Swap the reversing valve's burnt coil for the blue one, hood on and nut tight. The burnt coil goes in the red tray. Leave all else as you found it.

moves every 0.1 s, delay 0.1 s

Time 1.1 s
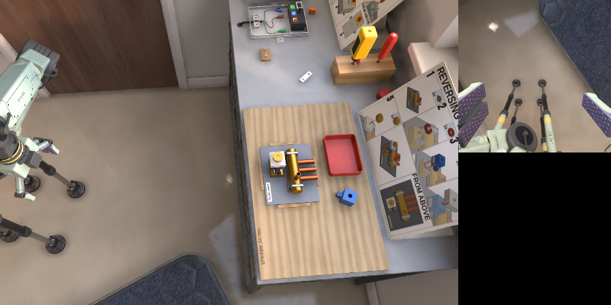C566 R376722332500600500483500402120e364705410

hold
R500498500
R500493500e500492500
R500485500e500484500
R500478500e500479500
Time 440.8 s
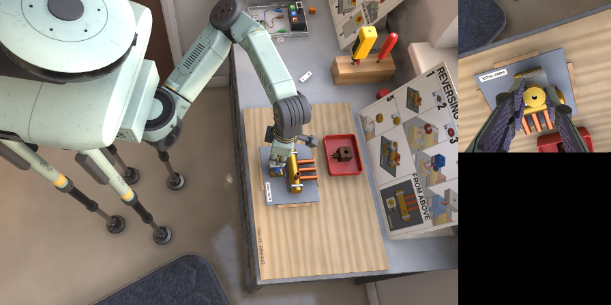C566 R534736352500600500522500597028e500691435

R500500500500520500500
R500500500500521500500
R499500500500520500500
R499500500500520500500
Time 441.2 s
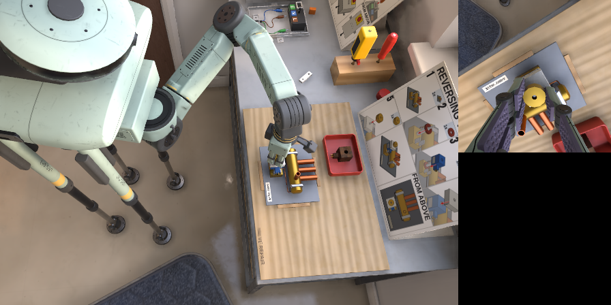C566 R534736352500600500547500588028e502695435

R499500500500520501500
R500499500500520501500e502502499
R500499500500520500500e497494500
R499499500500521500500
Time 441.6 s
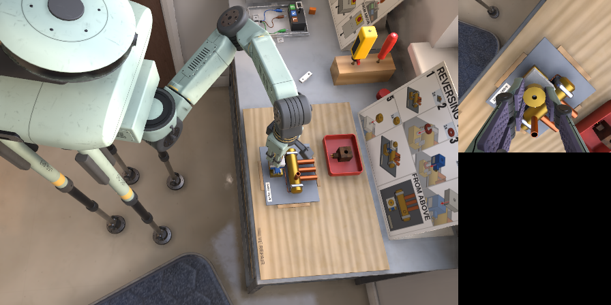C566 R534736352500600500570500572028e504698434

R499499500500521500500
R499499500500521500500e500500500
R499499500500520500500e495492500
R499499500500520500500
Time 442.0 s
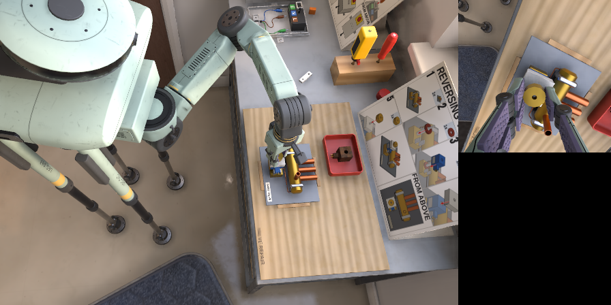C566 R534736352500600500588500548028e504698435

R499499500500520500500
R499499500500520500500e505506499
R500499500500521500500e498496500
R500499500500520500500e496493500
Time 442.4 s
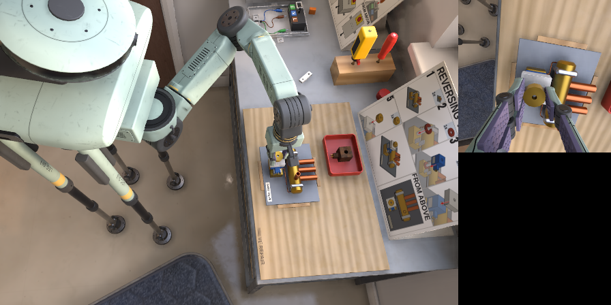C566 R534736352500600500598500521028e505699435

R500499500500520500500
R500499500500520500500
R500499500500520500500e499496500
R500499500500520500500e495492500
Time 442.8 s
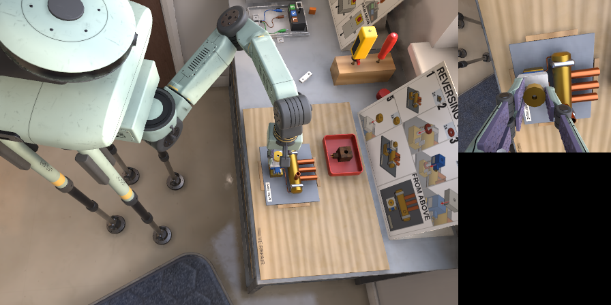C566 R534736352500600500600500491027e505699434

R500499500500520500500
R500499500500520500500
R500499500500520500500e503503499
R500499500500521500500e497493500
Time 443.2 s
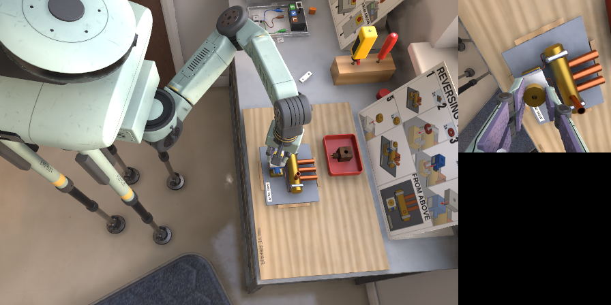C566 R534736352500600500593500463027e504699434

R500499500500520500500
R500499499500520500500
R500499499500520500500e502502499
R500499499500520500500e496492500
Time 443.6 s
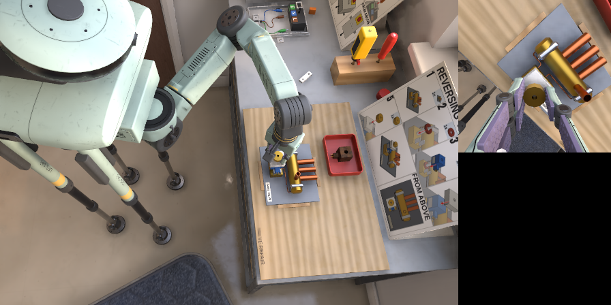C566 R534736352500600500578500438027e505699434

R500499500500520500500
R500499500500520500500
R500499500500520500500e501502500
R500499500500520500500e495491501
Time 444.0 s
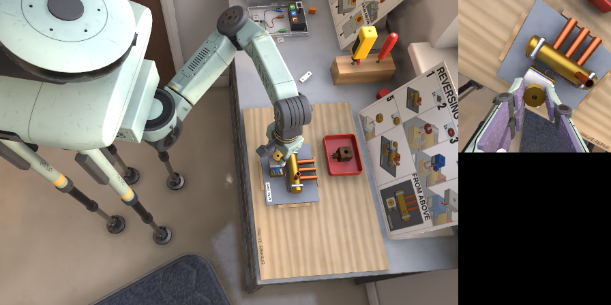C566 R534736352500600500557500418027e505699434

R500499500500520500500
R500499500500520500500
R500499500500520500500e504508499
R500499500500520500500e498498500
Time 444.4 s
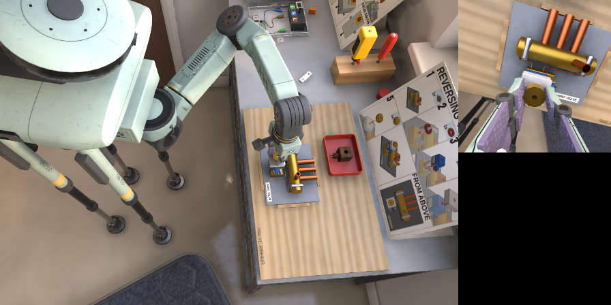C566 R534736352500600500530500405027e505699434

R500499500500520500500e495492500
R500499500500520500500
R500499500500520500500
R501500500500520500500e500499500
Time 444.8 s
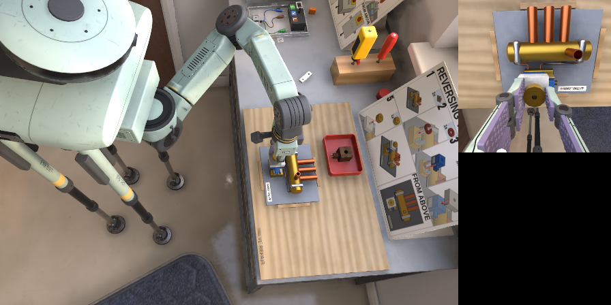C566 R534736352500600500506500400027e504698434

R500499500500520500500e495491501
R500499500500520500500
R500499500500520500500
R500499500500520500500e504506499
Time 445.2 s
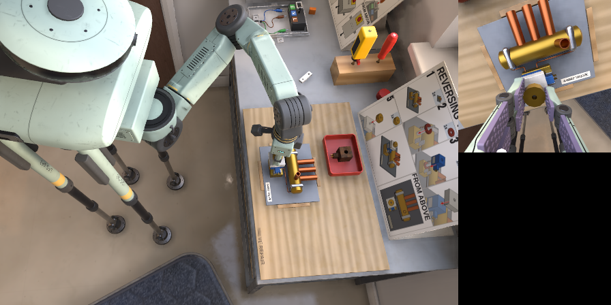C566 R534736352500600500476500403027e504698434

R500499500500520500500e497495500
R500499500500521500500e496493501
R501499500500520500500
R501499500500519500500
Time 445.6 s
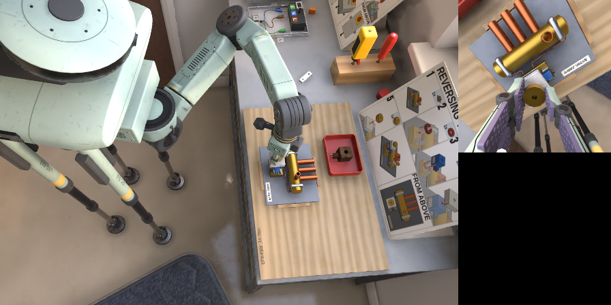C566 R534736352500600500446500416027e504698434

R501499500500512500500
hold
hold
R500500500500500500500
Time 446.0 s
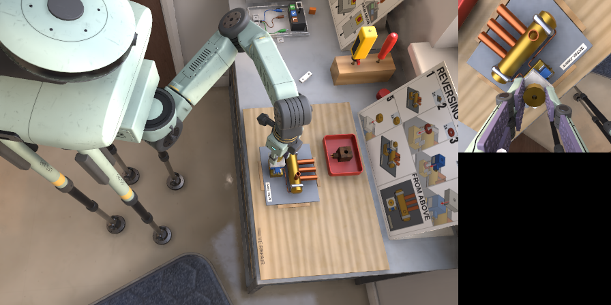C566 R534736352500600500431500427027e506700434

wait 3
R500500500500500500515
R500500500500500500513
hold
hold
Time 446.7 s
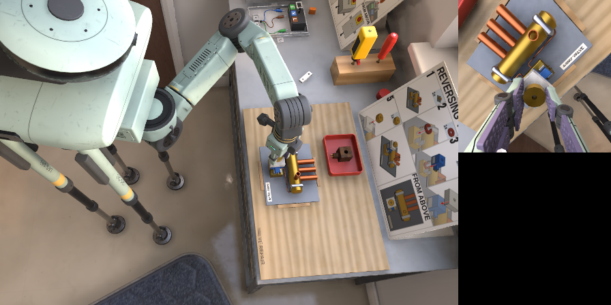C566 R534736352500600500431500427033e506700434

R500500500500498500500
R500500500500485500500
R500499500500470500500
R500499500500461499500
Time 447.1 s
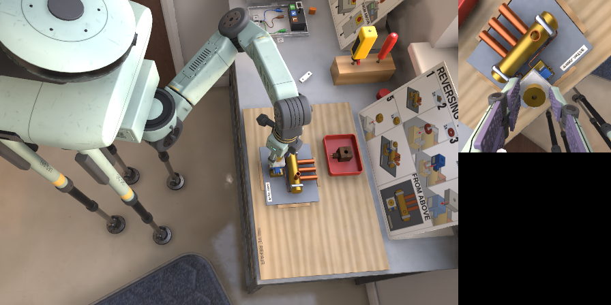C566 R534736352500600500438500422041e505699434

R500500500500458499500e485476501
R500500500499457500500
R500499500499457500500e492488500
R500500500500458500500e498498500
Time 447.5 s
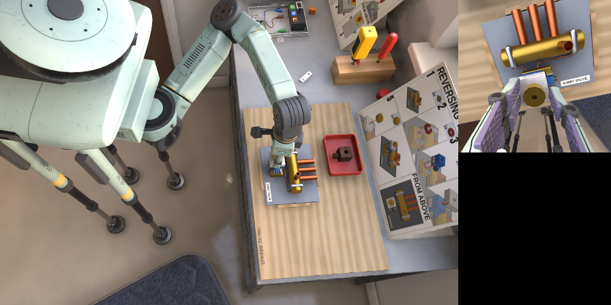C566 R534736352500600501484501401041e499690434

R500500500500457500500e502504500
R500500500500458500500e500501500
R500500500500458500500e501502501
R500500500500457500500e498498500
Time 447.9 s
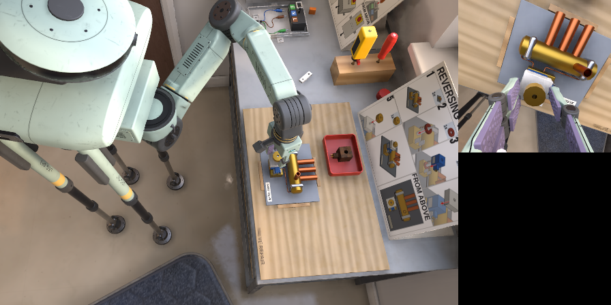C566 R534736352500600500550500413041e499690434

R500500500500458500500e500501501
R500500501500458500500e498498501
R500500501500458500500e500501501
R500500500500457500500e498498501
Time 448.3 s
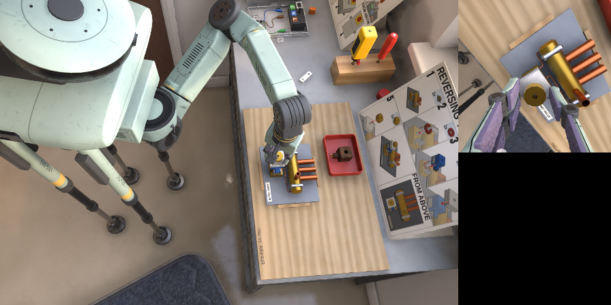C566 R534736352500600500590500457041e499690434

R500500499500457500500e501501500
R500500500500459500500e499498500
R500500500500458500500e500501501
R500500501500458499500e498498501
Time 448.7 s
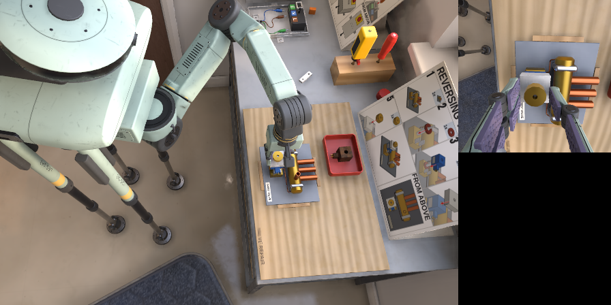C566 R534736352500600500598500517041e499689434

R500500500500458499500e500501501
R500500500500457500500e502504501
R500500500500458500500e501503500
R500500500500458500500e500501500
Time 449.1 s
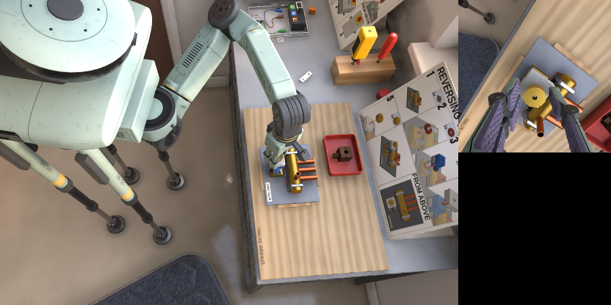C566 R534736352500600500571500571041e499690435

R499500500500459500500e499499500
R500500500500471500500
R500500500500488500500
hold
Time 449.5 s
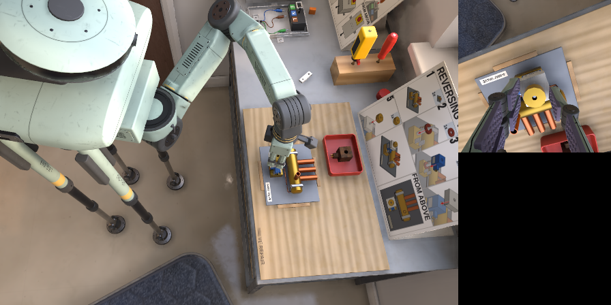C566 R534736353500600500525500597041e498689434

R500500500
R500500500500500500481
hold
hold
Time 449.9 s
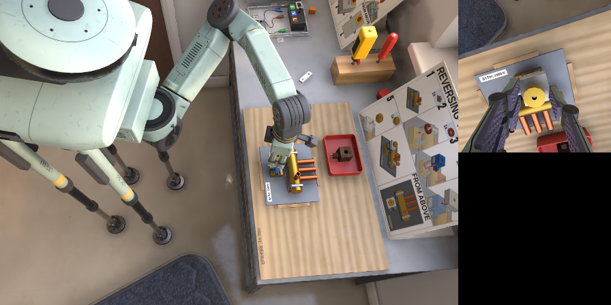C566 R533736353500600500522500598038e498689434

hold
hold
hold
R500500500500501500493
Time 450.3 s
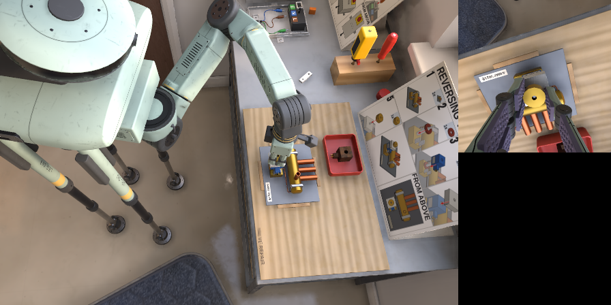C566 R533736353500600500522500598027e498689434

R500500500500507500504
R501500500500515500500
R501500500500519500500
R500500500500520500500
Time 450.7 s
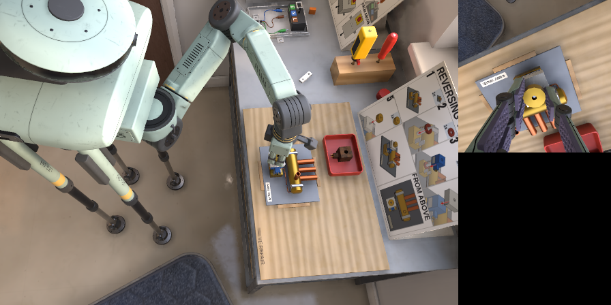C566 R533736353500600500535500594027e499690435

R500500500500521500500
R500500500500521500500
R500500500500520500500
R500500499500520500500
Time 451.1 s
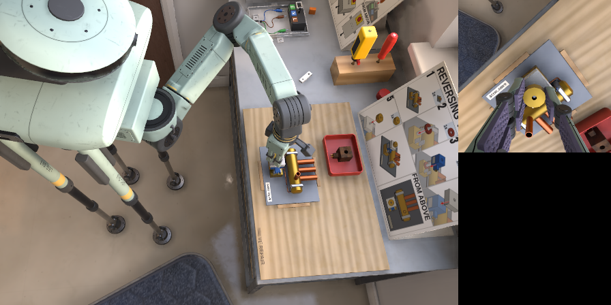C566 R534736353500600500561500579027e502695435

R500500499500520500500
R500500499500520500500e504505499
R500500499500520500500e498496500
R500500499500520500500
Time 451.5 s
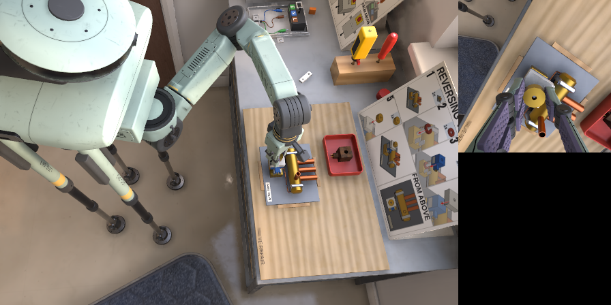C566 R534736353500600500581500559027e504699435

R500500499500520500500
R500500499500521500500e502502500
R500500499500521500500e496492500
R500500498500520500500
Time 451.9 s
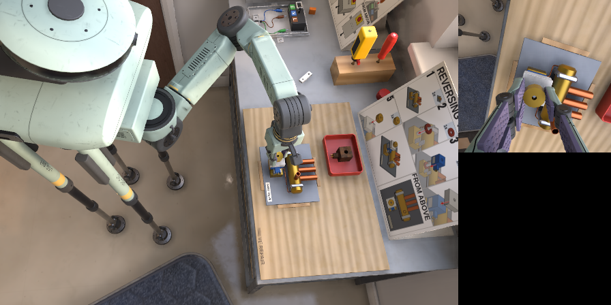C566 R534736353500600500595500532027e504699435

R500500498500520500500
R500500498500521500500
R500500498499521500500e499498500
R500500499499520500500e495492501
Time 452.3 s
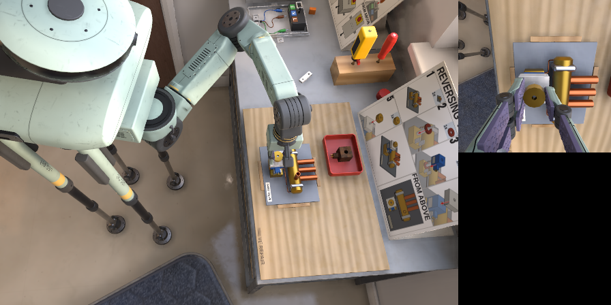C566 R534736353500600501600500503027e505700434

R500500499500520500500
R499500499500520500500
R499500499500520500500e499499500
R499500498499520501500e495493500
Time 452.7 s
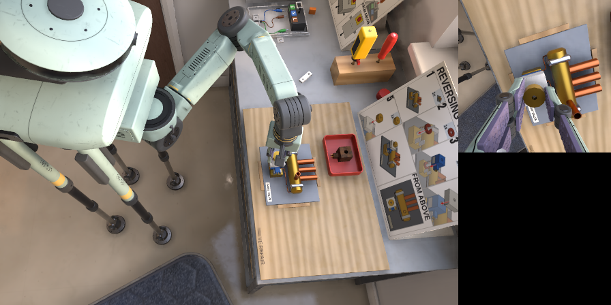C566 R534736353501600501597500475027e505699434

R499500499499520501500
R499500499500520500500
R499500499500521500500e500498500
R499500499500520500500e496492500
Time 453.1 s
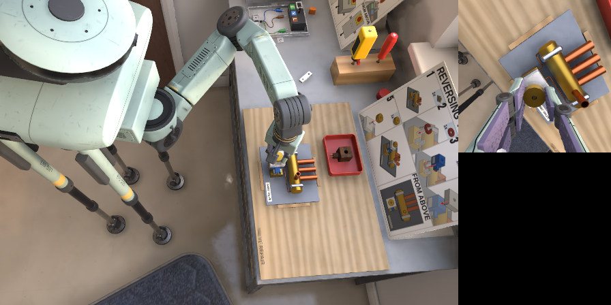C566 R534736353501600500585500448027e504699434

R499500499500520501500
R499500499500520501500
R499500499500521501500e504506499
R498500499500520500500e497494501
